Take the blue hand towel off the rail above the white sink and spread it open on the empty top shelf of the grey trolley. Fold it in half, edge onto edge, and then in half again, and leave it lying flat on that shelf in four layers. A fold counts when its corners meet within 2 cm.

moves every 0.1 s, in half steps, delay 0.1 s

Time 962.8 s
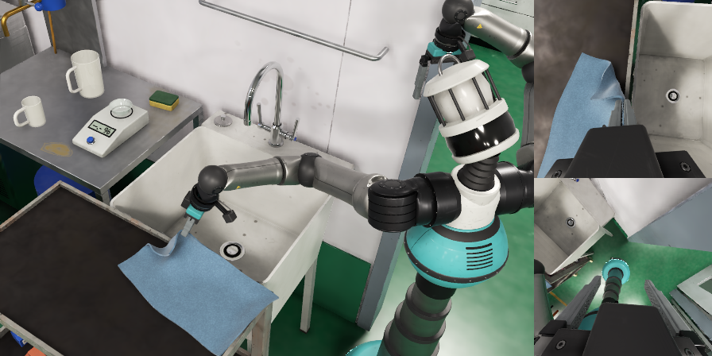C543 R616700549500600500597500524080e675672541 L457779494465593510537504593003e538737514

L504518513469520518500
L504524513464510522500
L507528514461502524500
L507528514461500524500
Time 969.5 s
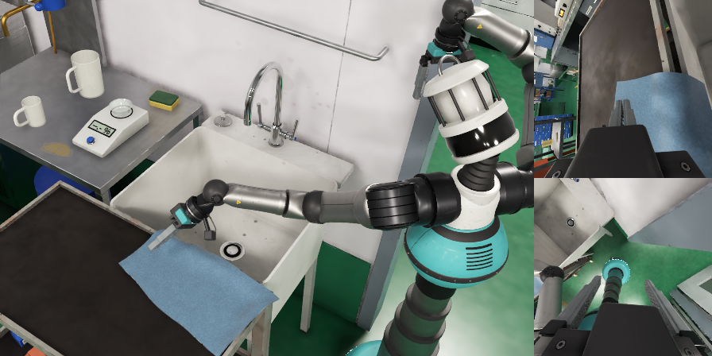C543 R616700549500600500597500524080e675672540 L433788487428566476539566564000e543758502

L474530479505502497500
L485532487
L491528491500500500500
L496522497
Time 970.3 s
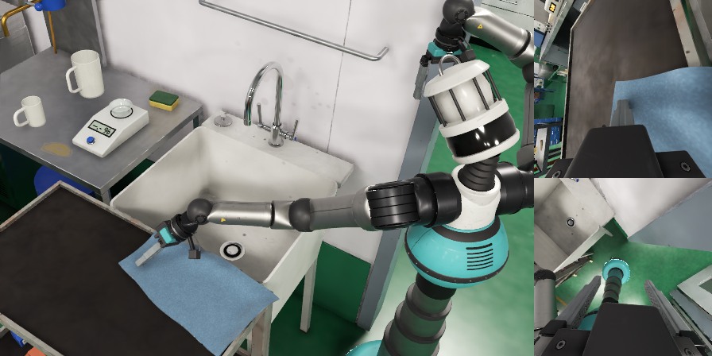C543 R616700549500600500597500524080e674672541 L426797481429568480541562567000e536759495

hold
L501512497
L500510496
L497508490501498497500
L497508486499496498500
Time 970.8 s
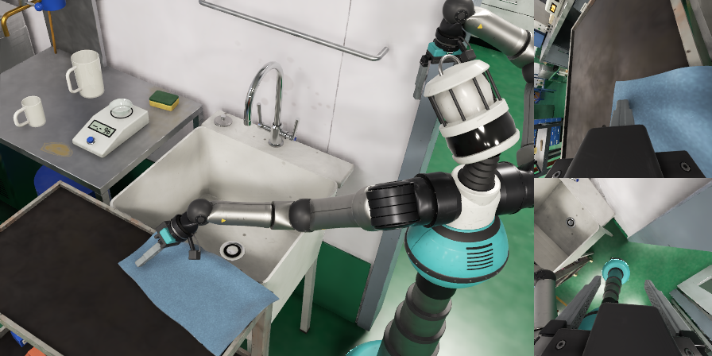C543 R616700549500600500597500524080e674672541 L426797481429568481540562567000e536759494

L496506479499492498500
L494506474499490498500
L490506471501488497500
L492506470501488497500e482486496
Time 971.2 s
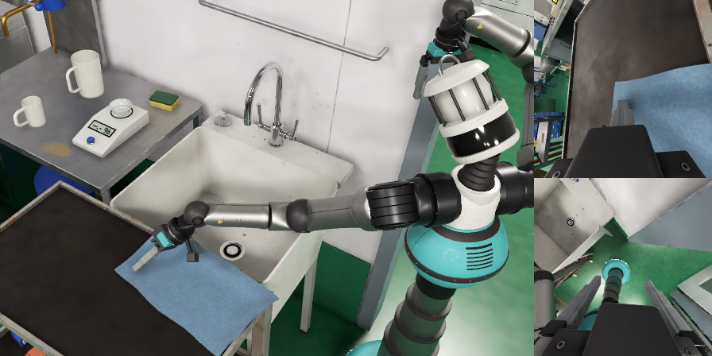C543 R616700549500600500597500524080e674672541 L424797476430568476536562570000e534758493

L493506472499488498500
L495506476499490498500
L496506484499492498500
L497506490
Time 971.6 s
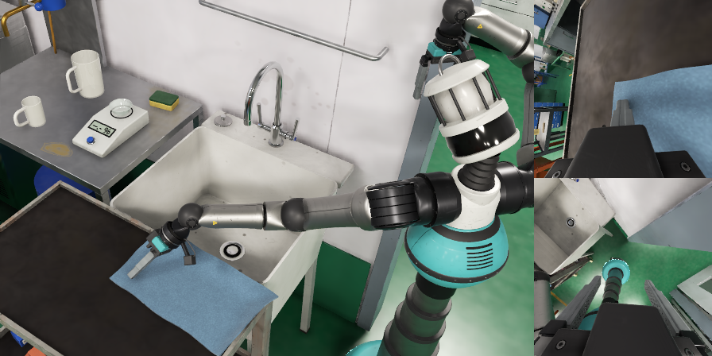C543 R616700549500600500597500524080e675672541 L423797471433568471531562572000e531756492

L499506494
hold
hold
hold
L502498499499500498514
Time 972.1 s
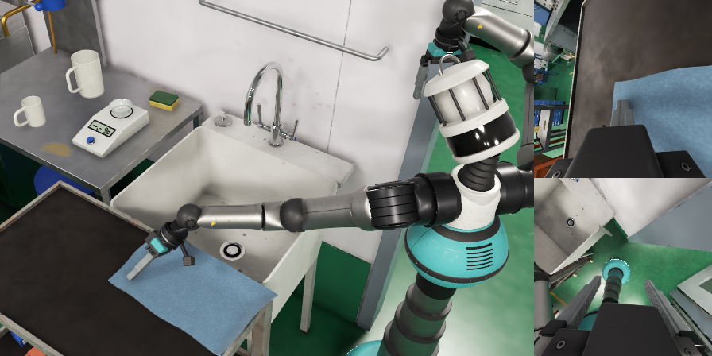C543 R616700549500600500597500524080e675672541 L422797470433568470530562573000e530755491

L504488498499502498509
L508476498502506499500
L512466496500510500506
L521460489497516499500
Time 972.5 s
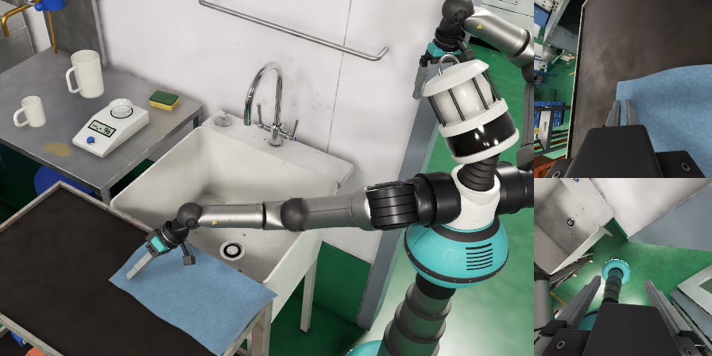C543 R615700549500600500597500524080e675672541 L423794469433568472532562572008e531756492

L530462485496522500504
L541470479496530500500
L550480475493536499505
L555484472491540500500
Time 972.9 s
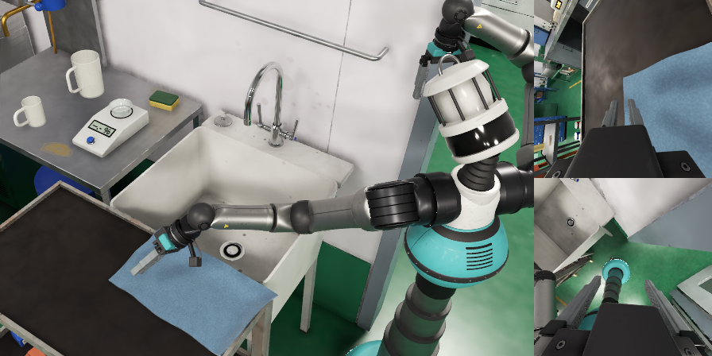C543 R616700549500600500597500524080e674672541 L430786466429568481543563564018e536760493

L557486471491542500504
L557486471491544500500
L557486471493544499503e521532452
L560490472493542499500e516526452
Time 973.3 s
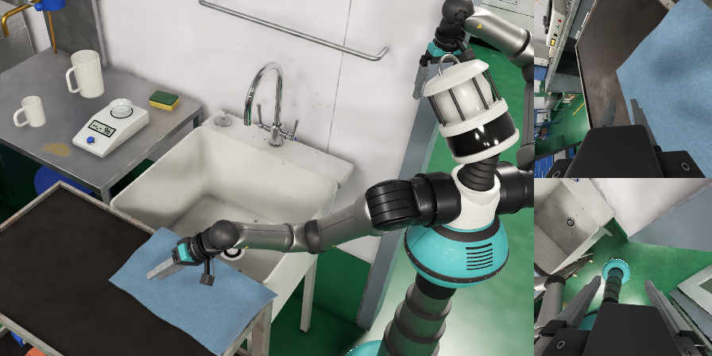C543 R616700549500600500597500524080e674672541 L442783460426567500560567543027e544770484

L561492474493542499500e515526445
L558496478491544500500e513522442
L555502479493544499500
L554510482493542499500
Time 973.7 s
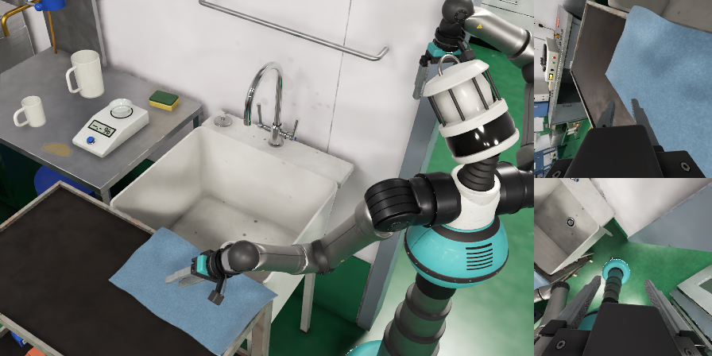C543 R616700549500600500597500524080e675672541 L455781454429568519570569517030e547775472

L553514485493542499505
L552516488493542499500
L551516486493542499500e527510428
L549518487493540499497e537508412
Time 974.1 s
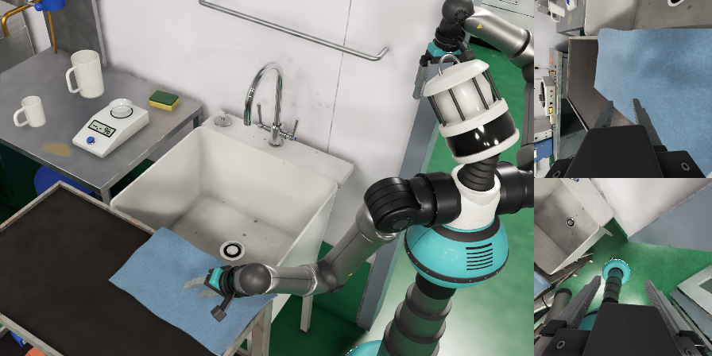C543 R616700549500600500597500524080e675672541 L467783451439570537572569490035e551778460

L549518487493538499500e541504412
L542520490496532500500e539498427
L530522492497524499500e535496445
L520526495500514500500e530496458
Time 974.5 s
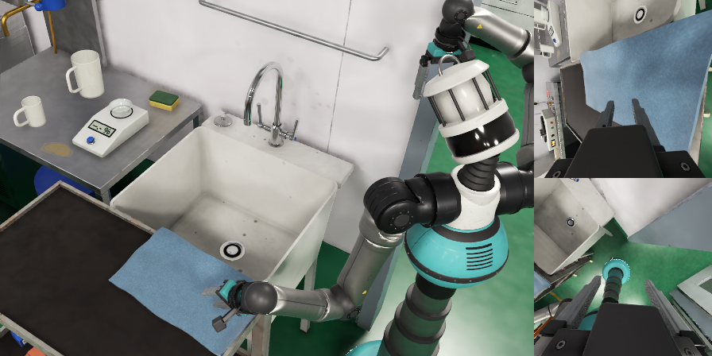C543 R616700549500600500597500524080e675672541 L478787448451572549566567466032e560779442

L512526496500508500500e530496470
L506526499e523498479
L503522501e519498488
L503516501e513500496
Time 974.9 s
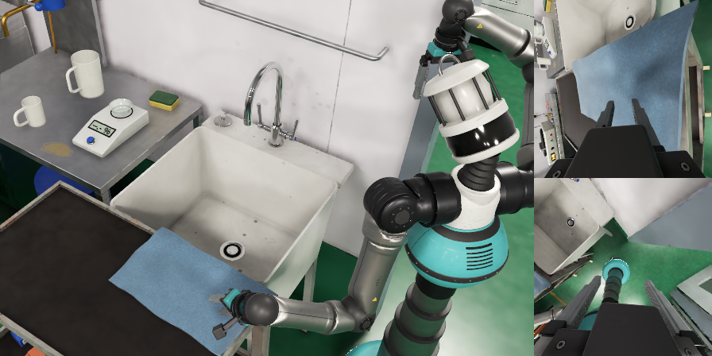C543 R616700548500600500597500524080e674672541 L481793447455573552563567461032e566778435

L502508499
L502506499
L505506497
L509504496
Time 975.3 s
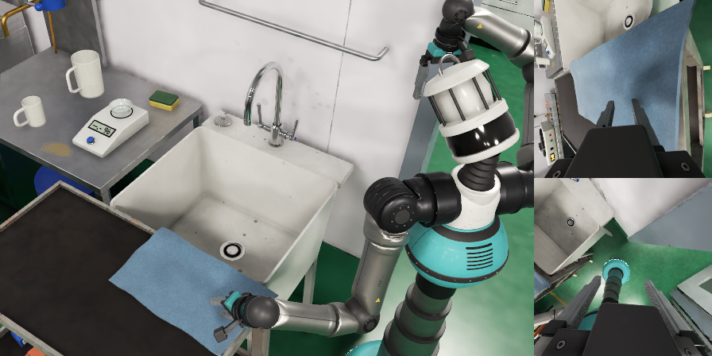C543 R616700549500600500597500524080e675672541 L481795447455572552563567461031e567778434

L513504494
L514504493
L514504493
L511506495
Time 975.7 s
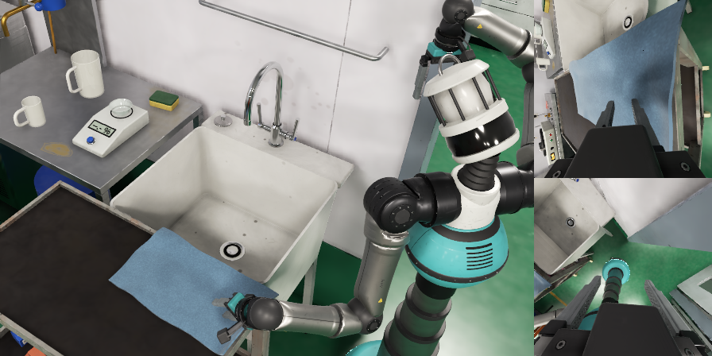C543 R616700549500600500597500524080e675672541 L483795446455572552563567461031e569779434

L509506496
L505504497
hold
hold
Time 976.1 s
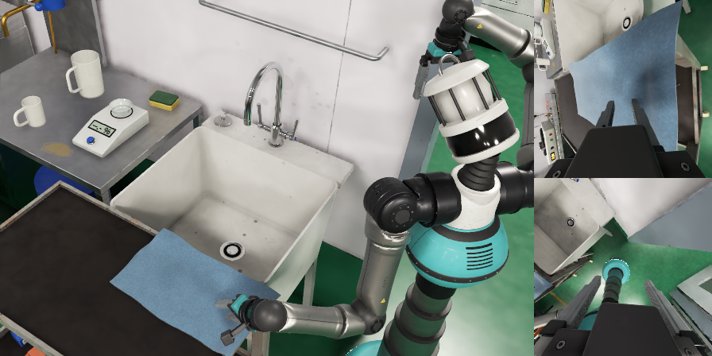C543 R616700549500600500597500524080e675672541 L485795445455572552563567461031e571779434

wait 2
Le490508521
Le480512541
Le475510548
Le473508549
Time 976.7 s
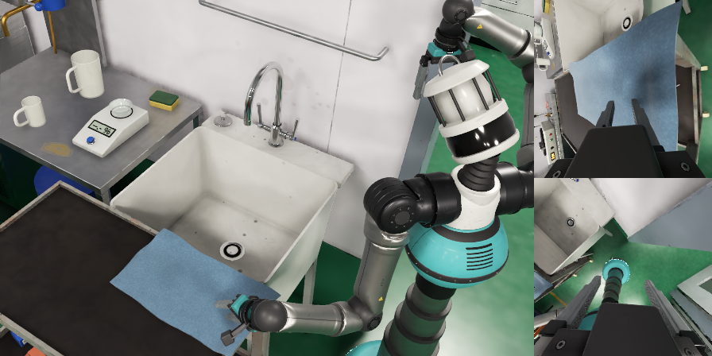C543 R616700549500600500597500524080e674672541 L485795445455572552563567461031e569780438

Le479506539
L504506500
L508506498e512502496
L511504499e518500487
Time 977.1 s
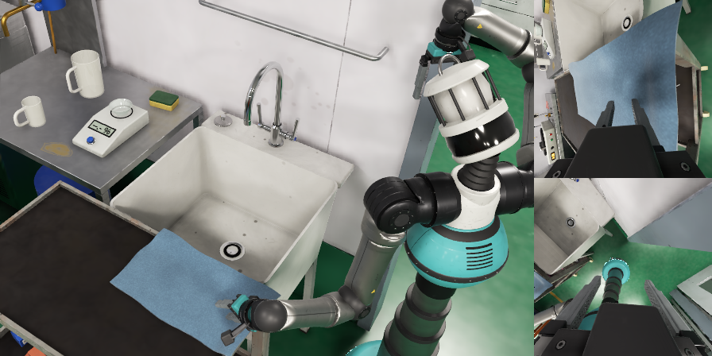C543 R616700549500600500597500524080e675672541 L485795445455572552563567461031e565781445

L511502499e517500485
L506496499e511498486
L506486499e508496480
L510472497e513494471
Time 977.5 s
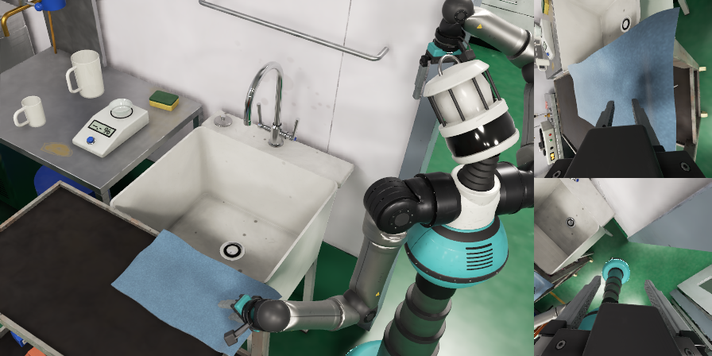C543 R616700549500600500597500524080e675672541 L487794445455573552563567461031e568781442

L517466494501500502500e521492465
L530468487503500505500e531492469
L541474479504500507500
L553482471507500510500
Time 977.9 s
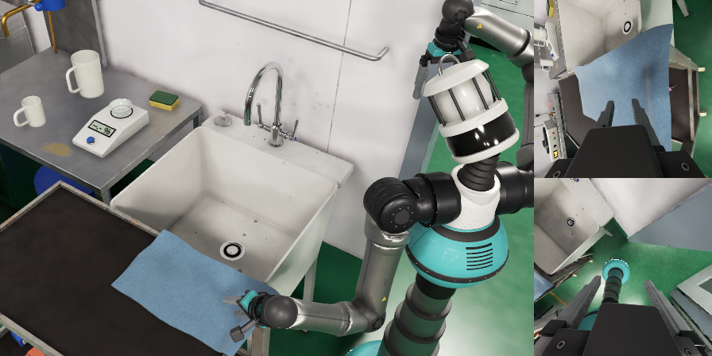C543 R615700549500600500597500524080e675672541 L491788444454572552562568462032e572779435

L559492466508500512500
L561500465508500512500
L555510468508500512500
L543522474508500512500e541500524
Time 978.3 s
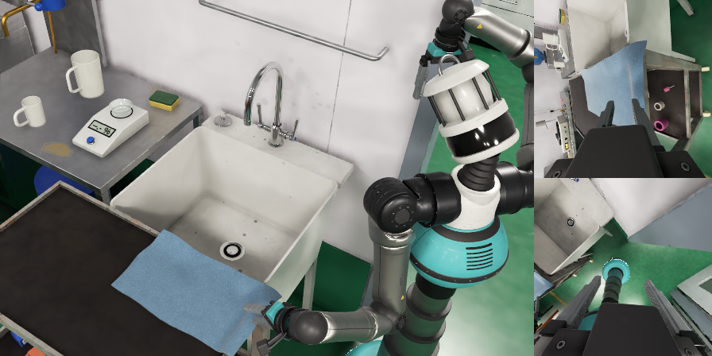C543 R616700549500600500597500524080e674672541 L503786436448565556557575466032e585779435

L530530483505500511500e517508534
L516534492504500507500e498510537
L507534496504500504500e491508531
L502528499e494504519
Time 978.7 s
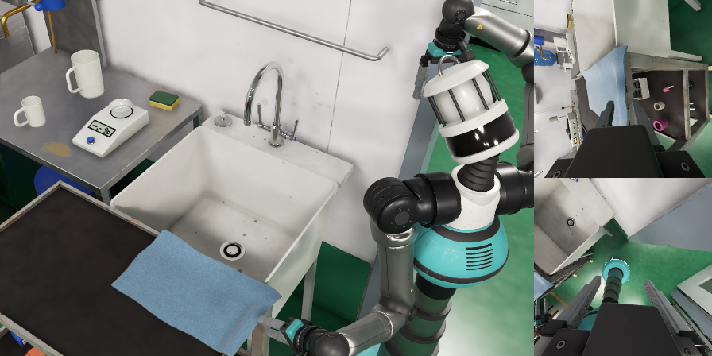C543 R616700549500600500597500524080e674672541 L511792432443558558551581469032e590780442

L500518500501500502500e498502510
hold
L500502500
hold
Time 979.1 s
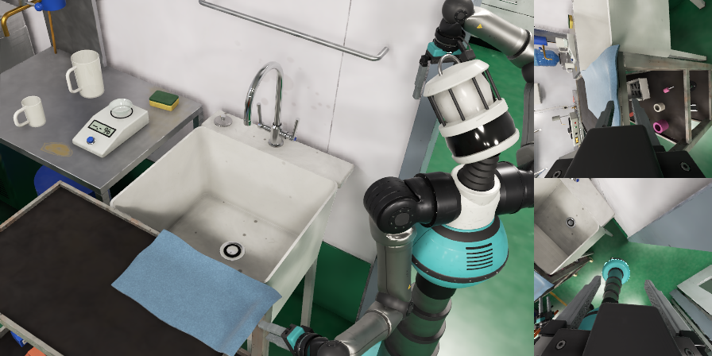C543 R616700549500600500597500524080e675672541 L511796432442556559549582471032e590780444

hold
L497500504
L494500505
L488500508
L482498513e499500494
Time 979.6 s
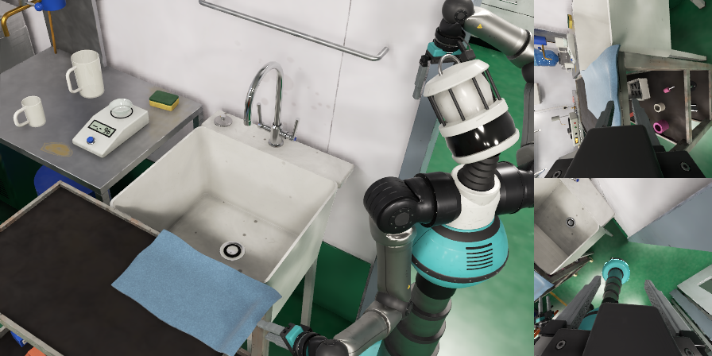C543 R616700549500600500597500524080e675672541 L510796433442556559549582470032e589781445

L478498518e504498489
L478500518e497500495
L479498515
L482494513
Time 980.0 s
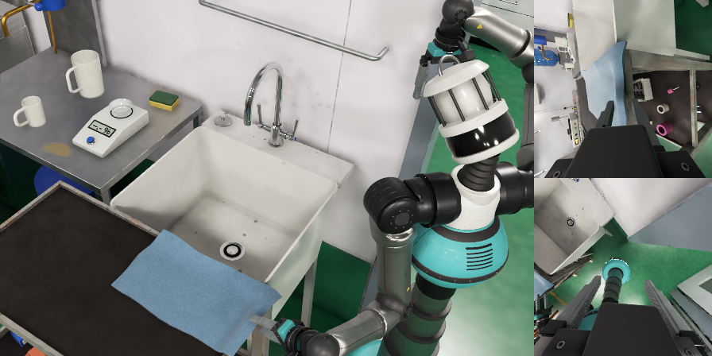C543 R616700549500600500597500524080e674672541 L505796437442556559549582470032e589781444

L489490510
L492490506
L497492504
L500494500e505496488
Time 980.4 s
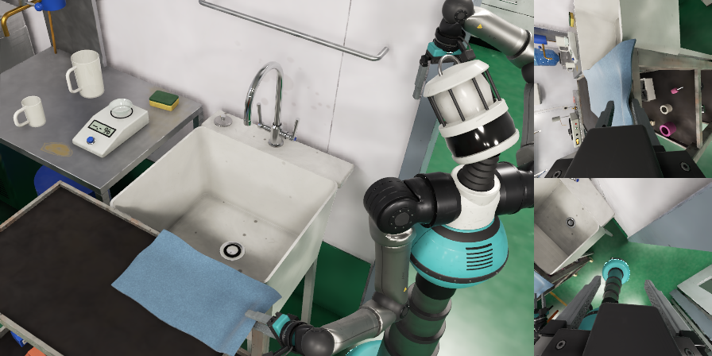C543 R616700549500600500597500524080e674672540 L503794439442556559549582470032e587781444

L502496499e507496487
Le502498495
hold
L498500501500500500468
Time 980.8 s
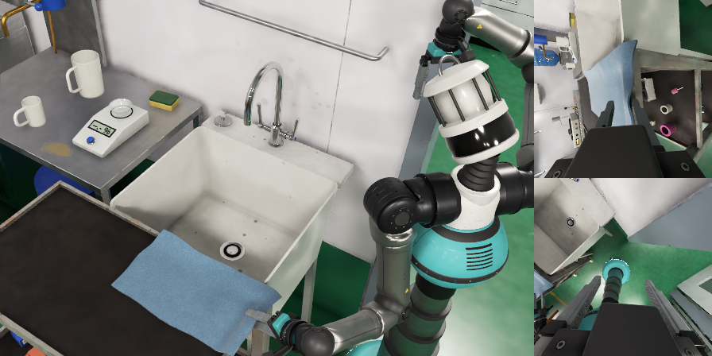C543 R616700549500600500597500524080e674672540 L503793438442556559549582470032e588781442

hold
L500500500
hold
hold
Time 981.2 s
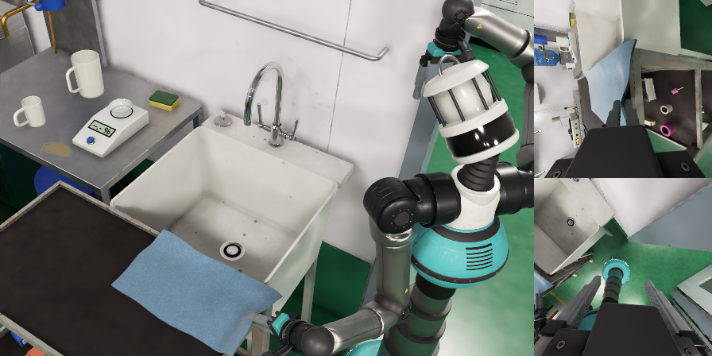C543 R616700549500600500597500524080e674672540 L503793439442556559549582470005e588781442

hold
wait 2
L498492501
L498484501499500498500
L496472502496500497500
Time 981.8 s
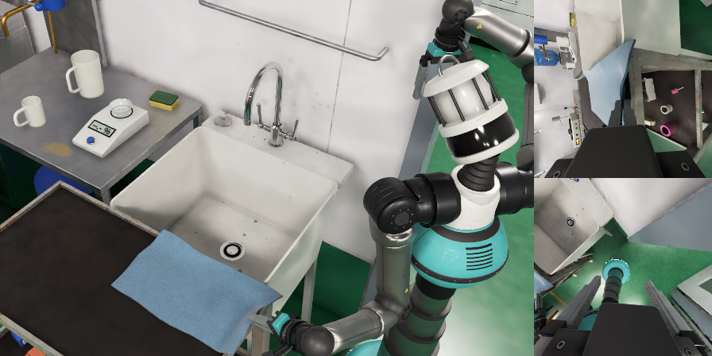C543 R616700549500600500597500524080e674672540 L503792439442556559549582471003e588781442

L493462504497502495500e492492470
L483452511496502493500e487488455
L474450515496500493500e478486446
L462454523496500493500e466486445
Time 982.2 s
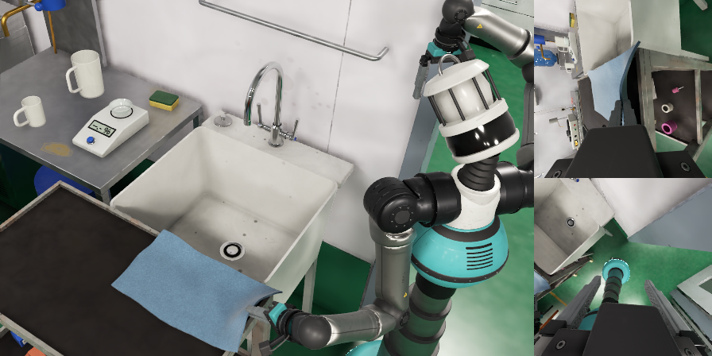C543 R616700548500600500597500524080e675671541 L501784440445560558552579468003e585779436

L452460529496500491500
L441466534494500492500e433482460
L435470539494500492500e428476458
L433478540495500489500
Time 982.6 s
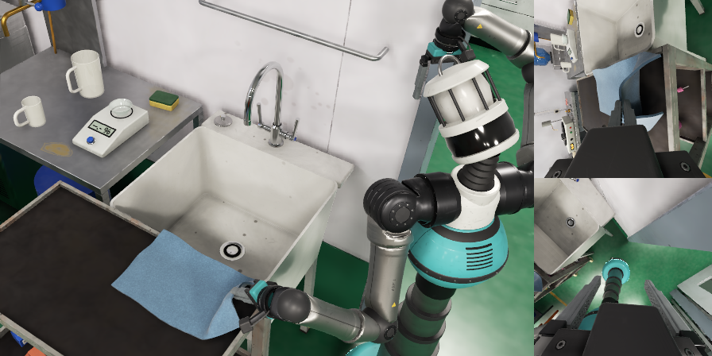C543 R615700549500600500597500524080e674672541 L490775446449565556557575465003e574776426

L433486540495500489500
L431492541493500490500
L431496541493498490500
L429498542493498490500
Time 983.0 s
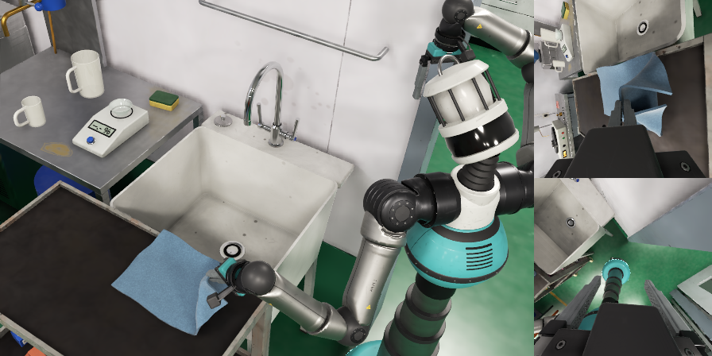C543 R615700549500600500597500524080e674672541 L475772455454572553562568462003e556770422

L429500542493500490500
L430502544493500490500
L432504543494498492500e429466529
L435510539496498491500
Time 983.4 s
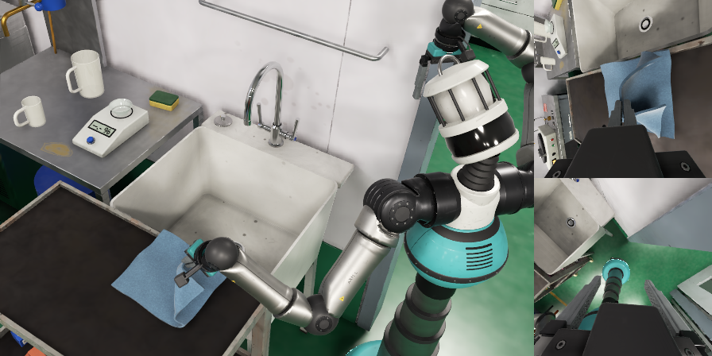C543 R615700549500600500597500524080e675672540 L460772465460578549568561458003e538763424

L438518538495500489500
L440526537493500490500
L444532535494500492500
L447536533496500493500
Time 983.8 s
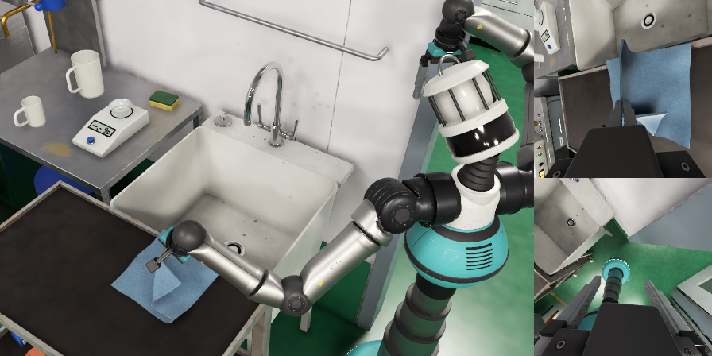C543 R615700548500600500597500524080e675672541 L446776474467583545572553456003e525755431

L452538529496500493500
L457540526496500493500
L462540523497500495500
L468540521498500496500e475478544
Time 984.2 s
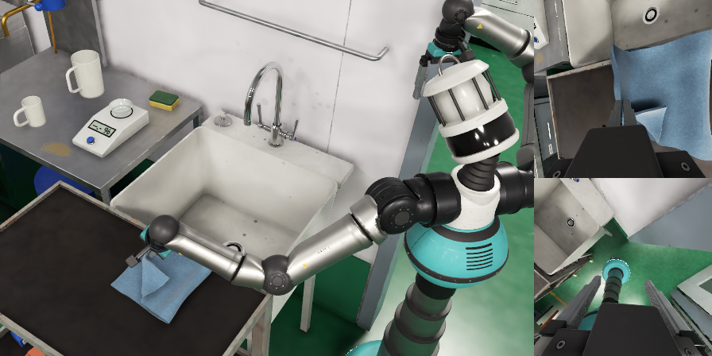C543 R616700549500600500597500524080e675672541 L435784480472587542576547454003e515746439

L473538518498500496500e479478546
L478534518498500496500
L480528514
L487522509497500499500
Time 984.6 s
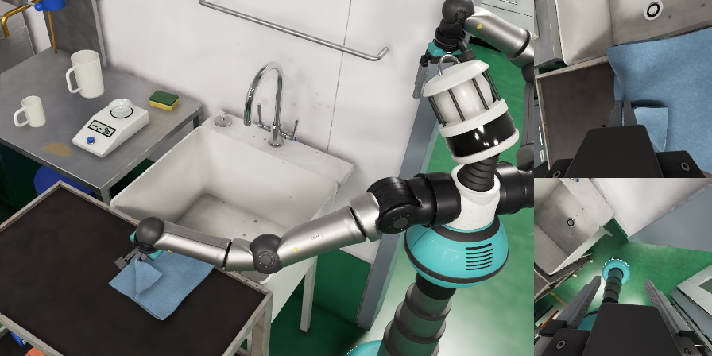C543 R615700549500600500597500524080e674672541 L428792484475588540577543453003e510740449

L491514504
L495506503
hold
L500502500
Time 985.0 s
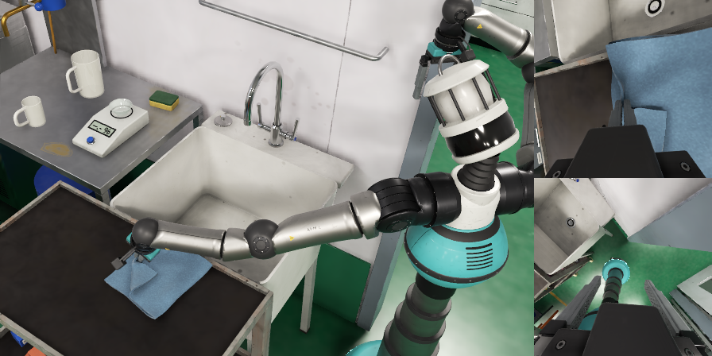C543 R616700549500600500597500524080e674672541 L426796485475589539577543453003e508736454

hold
hold
L500502500500496500500
L501502502499490503500
L501504502499484507500
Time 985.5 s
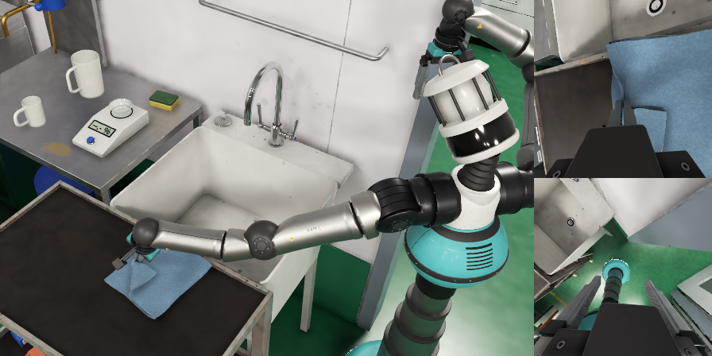C543 R616700549500600500597500524080e674672541 L426796485474588539578543454003e508736454

L501502502501478511500
L502502504502474513500
L502502504500470513500
L501502502501466515500
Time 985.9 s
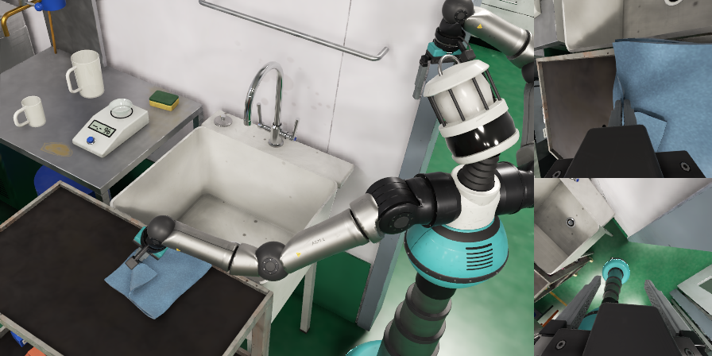C543 R616700549500600500597500524080e674672541 L426796486460585533580550468003e514747447

L501502502501466515500
L503502501501466515500
L501500502501466515500
L501500502501468515500
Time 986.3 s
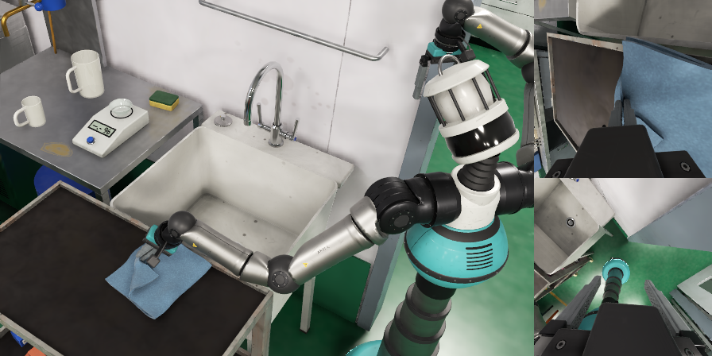C543 R616700549500600500597500524080e674672541 L427796487443579521579560489003e521756445

L504500503500468518500
L504500503500466518500
L503500501501466515500
L503500501501468515500
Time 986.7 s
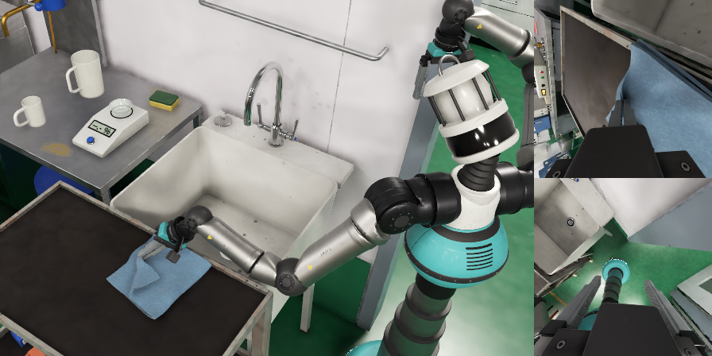C543 R616700549500600500597500524080e674672541 L427795487430571506572569508003e526762448

L504498500501468515500
L504498500501470515500
L504498500500476513500
L504500500500482509500
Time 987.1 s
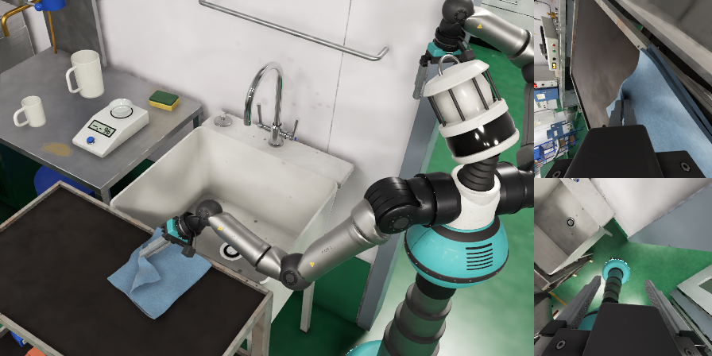C543 R616700549500600500597500524080e674672541 L428795487423563490560577523003e529766455

L502500499500488504500
L500500500
hold
L500500500
